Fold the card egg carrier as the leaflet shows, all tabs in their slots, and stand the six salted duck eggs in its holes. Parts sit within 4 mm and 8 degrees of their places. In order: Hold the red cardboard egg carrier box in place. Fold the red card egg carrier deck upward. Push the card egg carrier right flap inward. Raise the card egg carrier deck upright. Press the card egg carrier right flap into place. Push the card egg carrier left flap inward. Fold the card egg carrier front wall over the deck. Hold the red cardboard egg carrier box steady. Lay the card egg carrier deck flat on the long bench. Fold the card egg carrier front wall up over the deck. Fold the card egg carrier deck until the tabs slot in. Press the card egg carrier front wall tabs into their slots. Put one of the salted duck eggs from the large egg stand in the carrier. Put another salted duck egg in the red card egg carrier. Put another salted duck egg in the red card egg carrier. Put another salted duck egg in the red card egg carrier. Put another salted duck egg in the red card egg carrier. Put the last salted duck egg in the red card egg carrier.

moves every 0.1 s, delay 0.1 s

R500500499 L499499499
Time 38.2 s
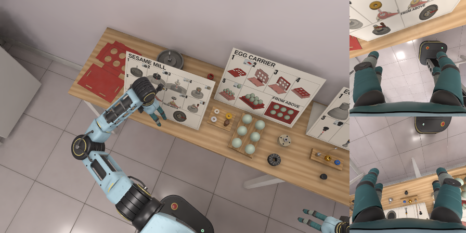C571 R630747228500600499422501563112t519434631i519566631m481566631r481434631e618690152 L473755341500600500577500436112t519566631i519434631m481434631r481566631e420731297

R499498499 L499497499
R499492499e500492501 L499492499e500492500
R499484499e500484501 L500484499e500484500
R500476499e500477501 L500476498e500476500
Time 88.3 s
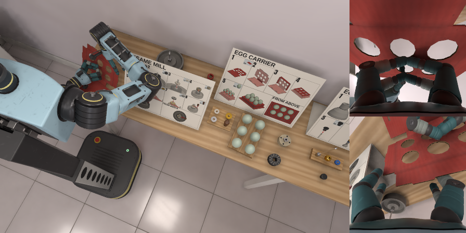C571 R426774413505600497444505583100t518442631i519558631m481558631r481442631e472726356 L402786416569509572428499569000t519507612i519492613m481492614r481505610e298744379

Lt500554514i500448515m500448515r500554516
Li500457503m500458503r500543503
Ri500500501
Lt500506499i500489497
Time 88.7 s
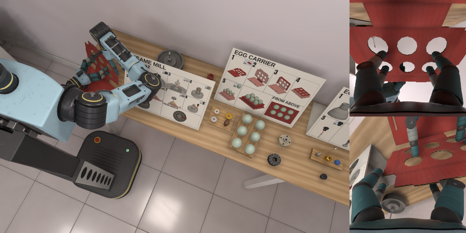C571 R426774413505600497444505583101t518442631i519558631m481558631r481442631e472726356 L402786416569509572428499569107t519563632i519440633m481439633r481560632e298744379

Li500494498
Li500494498r500501500
Ri500499500 Lt500496499i500501498m500505499r500495500
Rt500502501 L501499500500501500500i500503499
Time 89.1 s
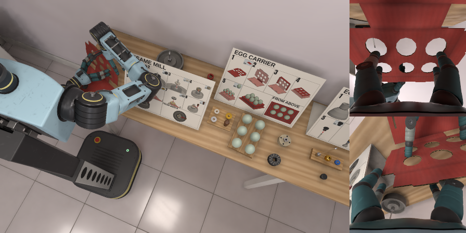C571 R426774413504600497444505583102t518441631i519559631m481558631r481442631e472726356 L402786416569509572428499569112t519566631i519436632m481434632r481567631e298744379

Ri500499500 L502499501t500496500
Ri500499500 L503499501500502500500t500495500i500504500m500504500r500496500
L503500501t500494500i500505500m500505500r500495500
L502500501499502500500t500495500
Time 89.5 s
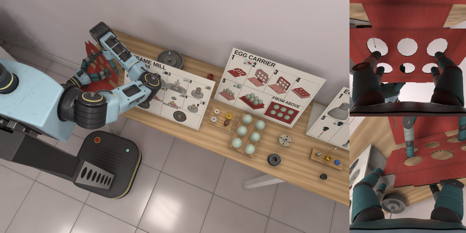C571 R426774413505600497444505583100t518442631i519558631m481558631r481442631e472726356 L403786417570510571429499570104t519560631i519439631m481440631r481560631e298744379

L502500501t500492502i500513502m500513502r500487502
Rt500499500 Lt500499500i500501500m500501500r500499500
Rt500499500 L500499500500501500500t500501500
hold
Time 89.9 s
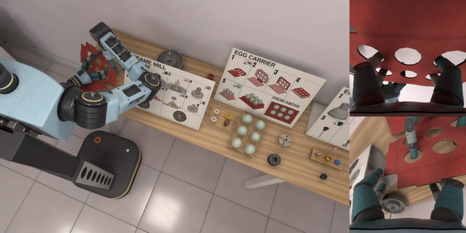C571 R426774413505600497444505583099t518442631i519558631m481558631r481442631e472726356 L404786417571510570430499571090t519554632i519447632m481448632r481552632e298744380

hold
L500500499
hold
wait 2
R504499504
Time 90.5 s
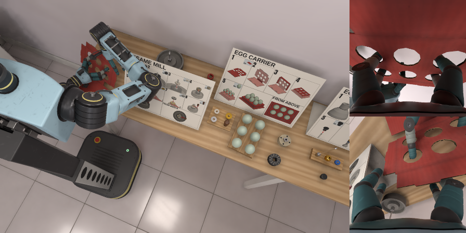C571 R426774413505600497444505583100t518442631i519558631m481558631r481442631e472726356 L404786418571510570430499572096t519556631i519444631m481444631r481556631e298744380

R508499510
R510499514
R510500516
R509500516 L500501499497499503500
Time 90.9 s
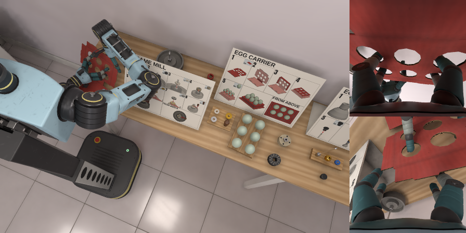C571 R429774417505600496444506583100t518441631i519558631m481558631r481442631e472725358 L404786418571510570430499572097t519556631i519443631m481444631r481556631e298744380

R508499517 L500503499494498506500
R507498517 L500504500492497508500
R507498517 L500504500491497508500
R507497517 L501503500491497508500
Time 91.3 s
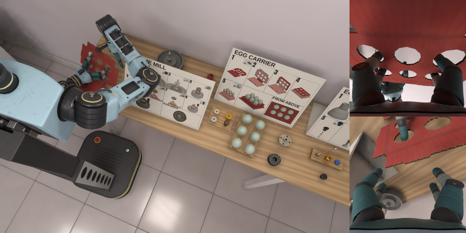C571 R432774424505600496444506583100t518442631i519558631m481558631r481442631e470723361 L404788418568522570428500569097t519556631i519443631m481444631r481556631e297744379

R506496515 L501503500491498508500
R505497510 L501504500491498509500
L500504500491498509500
L500504500491497509500
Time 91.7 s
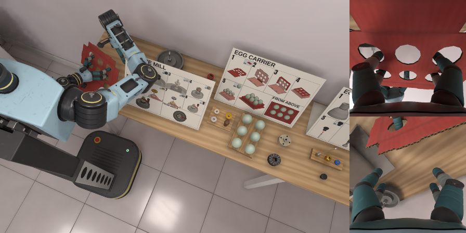C571 R434773428505600496444506583100t518442631i519558631m481558631r481442631e469722363 L404790418563537569426500567097t519556631i519443631m481444631r481556631e298743380

L501504499491497508500
L501505499491497508500
L500504499491498508500
L500502499494499506500
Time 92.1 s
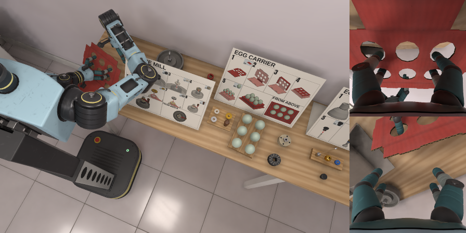C571 R434773428505600497444505583100t518442631i519558631m481558631r481442631e469722363 L404792418557548567424500565097t519556631i519443631m481444631r481556631e299744381

L500501499
hold
hold
hold
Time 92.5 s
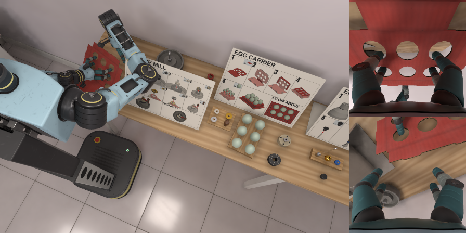C571 R434773428505600497444505583100t518442631i519558631m481558631r481442631e469722363 L404792418554553565424499565097t519556631i519443631m481444631r481556631e300743383

L501500500498500502500
L502502502496500503500
L502502503495500504500
L502502503495500504500
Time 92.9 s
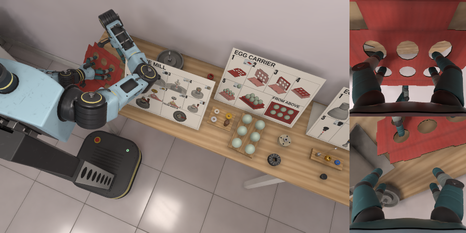C571 R434773428505600497444505583100t518442631i519558631m481558631r481442631e469722363 L405793419553557563424499565097t519556631i519443631m481444631r481556631e301743384

L502502502495500504500
L502502502495500505500
L502502502495500505500
L502501501495500504500
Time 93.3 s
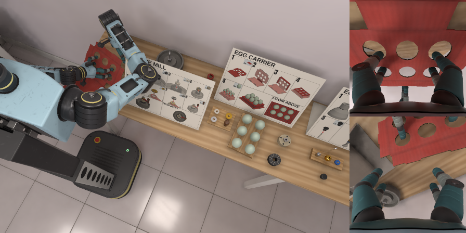C571 R434773428505600497444505583100t518442631i519558631m481558631r481442631e469722363 L405794420549564559424499565097t519556631i519443631m481444631r481556631e303743386

L502500501
L501500500498500501500
hold
hold
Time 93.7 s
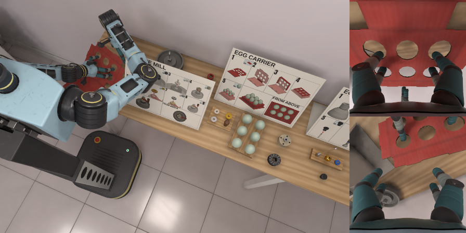C571 R434773428505600497444505583100t518442631i519558631m481558631r481442631e469722363 L406794420548567557424500565097t519556631i519443631m481444631r481556631e304742387

hold
L500499499
Lt500489500i500511500m500511500r500489500
hold
Lt500489500i500511500m500511500r500489500
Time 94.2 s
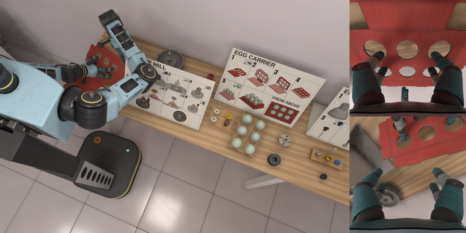C571 R434773428505600497444505583100t518442631i519558631m481558631r481442631e469722363 L406794420548567557424500565083t519549631i519450632m481450631r481550632e304742387

Lt500498501i500505501m500506501r500495501
Lt500487500i500522500m500523500r500479500
Lt500475499i500539496m500540496r500462496
Lt500472497i500543493m500543493r500457493
Li500541493
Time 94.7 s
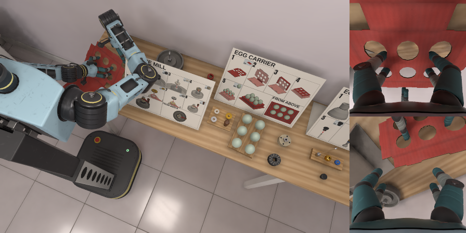C571 R434773428505600497444505583100t518442631i519558631m481558631r481442631e469722363 L406794420548567557424500565076t520546631i519454632m481453632r481547632e304742387

hold
hold
hold
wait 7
R495500502499497502500 L499497498505499497500
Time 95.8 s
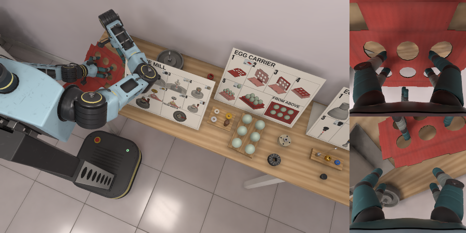C571 R434773428505600497444505583100t518442631i519558631m481558631r481442631e469722363 L406794420548567557424500565075t521545631i519454632m481453632r481546632e304742387

R491500506498494504500 L498494497510499493500t498475498i501541493m501542493r501459493
R488500508497491505500 L497492497513498490500i501541492m501542492r501459492
R487500508497491506500 L497492498514498489500i501541492m501542492r501459492
R487501508497491506500 L498492498514497489500i502541492m502542492r502459492e496505488
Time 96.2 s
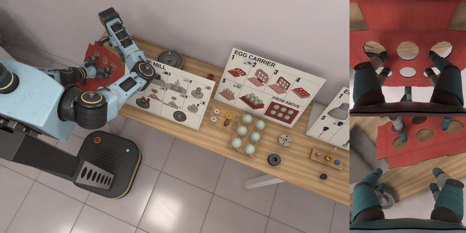C571 R430773431500600493436505577100t518442631i519558631m481558631r481442631e465721366 L405792420553553566422499563074t521545631i519454632m481453632r481547632e302744383

R487501508498491506500 L499493498514497489500i502540493m502541492r502459492
R488501507498491505500 L500493498514497489500t497476498i502539494m502541493r502459493
R488500506498491505500 L501494498515497489500i502539494m502541493r502460493
R489500506497490505500 L500495498515497490500i502539494m502540493r502460493
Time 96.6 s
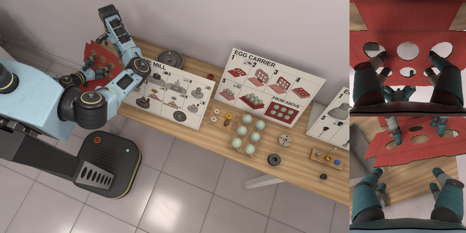C571 R426774433494599490429503570100t518442631i519558631m481558631r481442631e462720369 L405789420556537575420499560074t520545631i519454632m481453632r481547632e302745380

R489500505497490506500 L500496498515496490500i502539494m502541493r502460493
R488500505497491505500 L501496499514496490500i502539494m502541493r502460493
R488501503496491504500 L502497499514496491500i502539494m502541493r502460493
R487501500496491503500 L505498502510496494500i502539494m502541493r502460493
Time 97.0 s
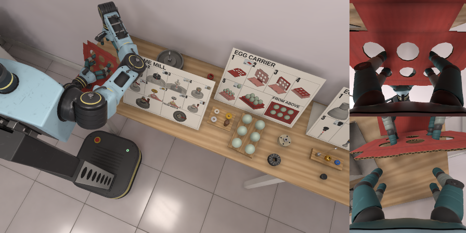C571 R421774436489598484420501560100t518442631i519558631m481558631r481442631e455718373 L405787420555514582417498556074t520545631i519454632m481453632r481547632e306748376

R485501497496490503500 L507499505505496497500i502539494m502541493r502460493
R484502495496490503500 L508499508501496499500i502539494m502540493r502460493
R484501494496491503500 L508500508500496500500i503539494m502540493r503460493
R489501495497494502500 L506500506500497500500i503539494m503540493r503460493
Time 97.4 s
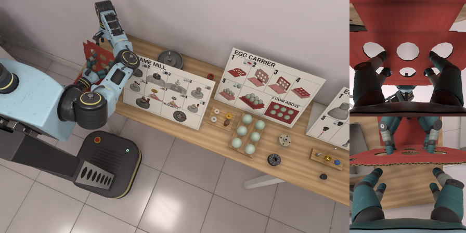C571 R416775435488597477414501550100t518442631i519558631m481558631r481442631e450716375 L408787423551509585414499552074t520545631i519454632m481453632r481547632e311750375

Li503539494m503540493r503460493
Li503539494m503540493r503460493
Li503539494m503540493r503460493
Li503539494m503540493r503460493
Ri500501500 Li503539494m503540493r503460493
Li503539494m503540493r503460493
Li503539494m503540493r503460493
Li503539494m503540493r503460493
Li503539494m503540493r503460493
Ri500499500 Li503539494m503540493r503460493
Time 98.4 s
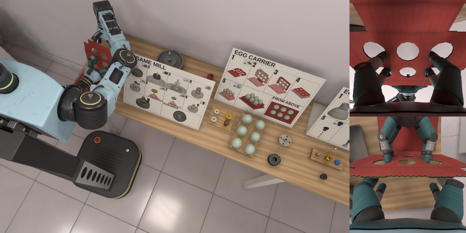C571 R415775434488596476412501548101t518442631i519559631m481558631r481442631e449716376 L409787424550509586414499550074t520545631i519454632m481453632r481547632e312750375

Li503539494m503540493r503460493
Li503539494m503540493r503460493
R500499498 Li503539494m503540493r503460493
Li504539494m504540493r504460493
Li504539494m504540493r504460493
Li504539494m504540493r504460493
Ri500501500 Li504539494m504540493r504460493
Li504539494m504540493r504460493
Li504539494m504540493r504460493
R500499498 Lt497483500i504529497m504531497r504470497
R499499497 Lt497488500i504521499m504522499r504478499
R499499497501499501500 Lt497492501i504515500m504517500r504484500
R499499497501499500500 Lt498494500i504511500m504513500r504488500
R499499496502500500500i500499500 Lt499495500i504508500m504510500r504490500
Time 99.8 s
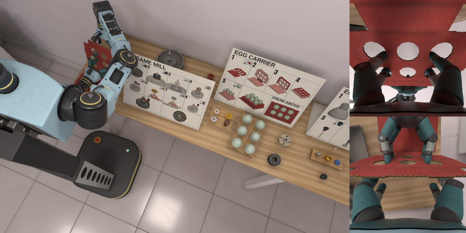C571 R414775434487596476412500548101t518442631i519559631m481558631r481442631e450717375 L409787424550509586414499550077t519547631i519453632m481452632r481548632e312750375

R498499495502500499500 Lt499496500i503506500m503508500r503492500
R498498494502500499500 Lt499497501i503505501m503507501r503493501
R497498493502500499500 Lt499498501i503504501m503506501r503495501
R497498493502500499500 Li503504501m502505501r503495501
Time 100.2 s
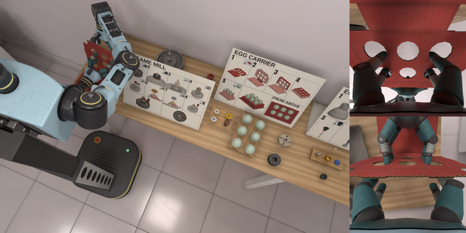C571 R414775432488597479412500548101t518442631i519558631m481558631r481442631e452718374 L408787424550509586414499550079t519548632i519452632m481451632r481549632e312750375

R496499492503499499500 Lt499498500i503503500m502505500r503496500
R496499492503499499500 Li503503500m502505500r502496500
R496499492503499499500t500501499 Lt499499500i503503500m502504500r502496500
R497499493502500499500 Li502502500m502504500r502496500
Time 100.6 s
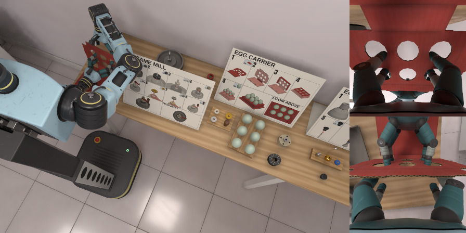C571 R413774430490598482412500548101t518442631i519559631m481558631r481442631e454720372 L408787423550509586414499550080t518548632i519452632m481451631r481549631e312750375

R498499495 Li502502500m502504500r502496500
Rt501500500 Li502502500m502505501r502496501
Li502502500m502505501r502496501
Li502502500m502504501r502496501
Li502502501m502504501r502496501
Ri500498500 Li502502501m502505501r502496501
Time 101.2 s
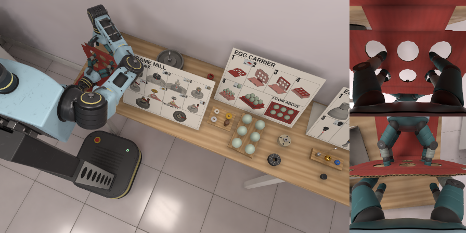C571 R412774430490598483412500548100t519442631i519558631m481558631r481442631e455721372 L408787423550509586414499550080t518548632i519452632m481451631r481549632e312750375

Li502502500m502505500r502496500
Lt500491500i503513500m502515500r503485500
Rt501500501 Lt500481499i503528498m503531498r503470498
Lt500473497i503540493m503543493r503457493
Ri500499501 Li503540493m503543493r503458493
L500500500i503539493m503543493r503459493
Li503539493m503542493r503460493
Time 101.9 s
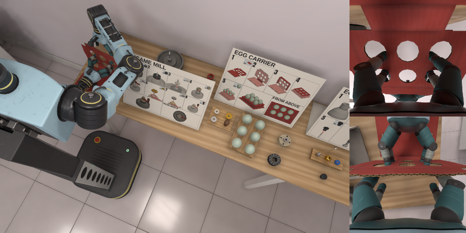C571 R412774430490598483412500548100t519442631i519558631m481558631r481442631e455721372 L408787424550509586414499551073t520544631i519455632m481453631r481546632e312750375

Rt500501500 Li503539493m503541493r503460493
Li503539493m503541493r503460493
Li503539493m503541493r503460493
Li503539493m503541493r503460493
Ri500498501 Li503539493m503541493r503460493
Li503539493m503541493r503460493
Li503539493m503541493r503460493
Ri500498500 Li504539493m503541493r503460493
R505500500500501499500 Li504539493m503541493r503460493
R515499502501504498500t500500499 Li504539493m503541493r504460493
R523499503503508497500i500499500 Li504539493m503541493r504460493
R525498502504511496500i500501499 Li504539493m503541493r504460493
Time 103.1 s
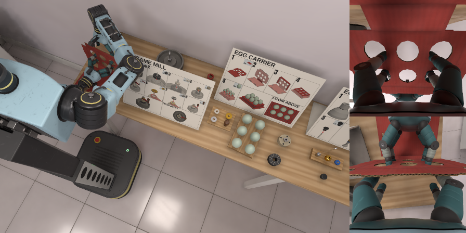C571 R415774430491598484414501550098t519443631i519557631m481558631r481442631e457720371 L408787424550509586414499551073t520544631i519455632m481453631r481546632e312750375

R523499498505513496500i500501500 Li504539493m503541493r504460493
R521499495505513495500e520501489 Li504539493m503541493r504460493
R520500493505513495500t500500501i500501500 Li504539493m504541493r504460493
R518500493505513495500 Li504539493m504541493r504460493
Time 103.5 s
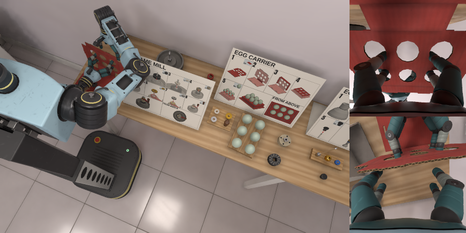C571 R423774430495599491422502563099t519442630i519558631m481558631r481442631e464721367 L409787424550509586414499550073t520544631i519455632m481453631r481546632e312750375

R516499492505513496500 Li504539493m504541493r504460493
R515499491505513496500 Li504539493m504541493r504460493
R512499490504511496500 Li504539493m504541493r504460493
R505499491 Li504539493m504541493r504460493
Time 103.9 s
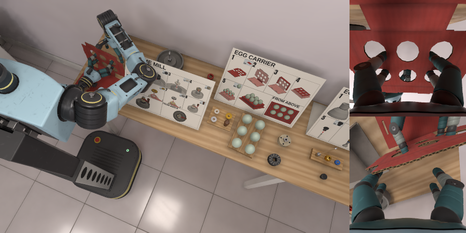C571 R429774428499600498434501575100t519442631i519558631m481558631r481442631e469723362 L409787424550509586414499550073t520544631i519455632m481453631r481546632e312750375

R500499492500503499500 Li504539493m504541493r504460493
R499500493499502500500 Li504539493m504541493r504460493
R499500493500502500500t500499499 Li504539493m504541493r504460493
R500500493500503500500 Li504539493m504541493r504460493
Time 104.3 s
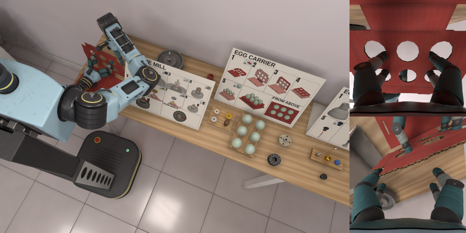C571 R430773425500600499437501578099t518443632i519558631m481558631r481442631e470723361 L409787424550509586414499551073t520544631i519455632m481453631r481546632e312750375

R499499494500503500500t500498499 Li504539493m504541493r504460493
R498499494500503500500 Li504539493m504541493r504460493
R496499494t501497499 Li505539493m504541493r504460493
R494499493500502500500t501496499 Li505539493m504541493r505460493
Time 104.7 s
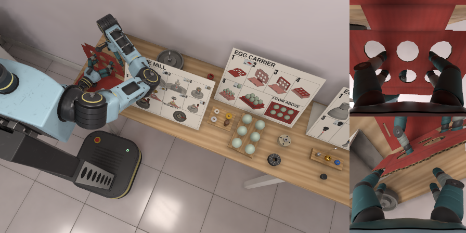C571 R430773423500600499440501580098t518444631i519558631m481558631r481442631e471724360 L409787423551509586414499551073t520544631i519455632m481453631r481546632e312750375

R494499494 Li505539493m504541493r505460493
Li505539493m504541493r505460493
Li505539493m504541493r505460493
Rt502497500 Lt498476498i505538493m504541493r505460493
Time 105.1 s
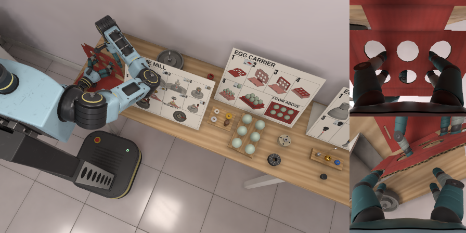C571 R429773422500600499440501580100t518442631i519558631m481558631r481442631e471725359 L408787423551509585414499552072t520544631i519455632m481454631r481546632e311750375

Li505538493m505541493r505460493
Li505538493m505541493r505460493
Li505538493m505541493r505460493
Li505538493m505541493r505460493
Li505538493m505541493r505460493
Li505538493m505541493r505460493
Rt502499499 Li505538493m505541493r505460493
Li505538493m505541493r505460493
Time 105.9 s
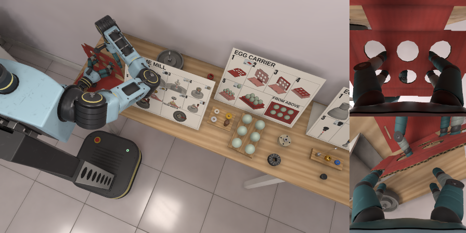C571 R429773422500600499440501580101t518441631i519558631m481558631r481442631e471725359 L408787423551509585414499552072t520544631i519455632m481454631r481546632e311750375

R498500498 Li505538493m505541493r505460493
R496499498 Li505538493m505541493r505460493
R494499497 Li505538493m505541493r505460493
R493499497t501499499 Li505538493m505541493r505460493
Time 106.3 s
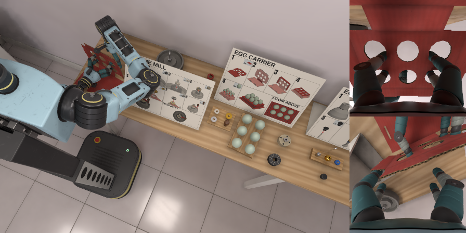C571 R428773422500600499440501580101t519441631i519558631m481558631r481442631e471725359 L408787423551509585414499552072t520544631i519455632m481454631r481546632e311750375

R493499497 Li506538493m505541493r505460493
R493498497 Li506538493m505541493r506460493
R492498498t501501500 Li506538493m505541493r506460493
R492498498 Li506538493m505541493r506460493
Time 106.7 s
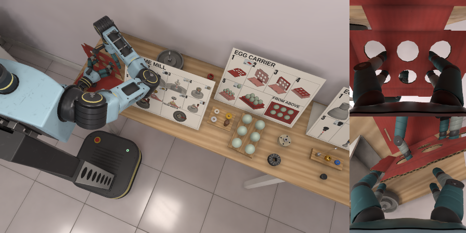C571 R427773421500600499440501580102t519440630i519558631m481558631r481442631e470725360 L408787423551509585414499552072t520544631i519455632m481454631r481546632e311750375

R492499499t501501501 Li506538493m505541493r506460493
R492499499t501502501 Li506538493m505541493r506460493
R492499500 Li506538493m506541493r506460493
R491499500t501504501 Li506538493m506540493r506460493
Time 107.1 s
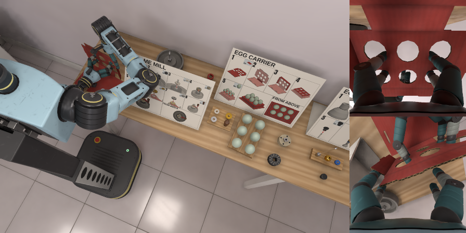C571 R425773421500600499440501580103t519439630i519558631m481558631r481442631e469725360 L408787423551509585414499552072t520544631i519455632m481454631r481546632e311750375

Li506538493m506540493r506460493
R494499500t501505502 Li506538493m506540493r506460493
Li506538493m506540493r506460493
Rt501505502 Li506538493m506540493r506460493
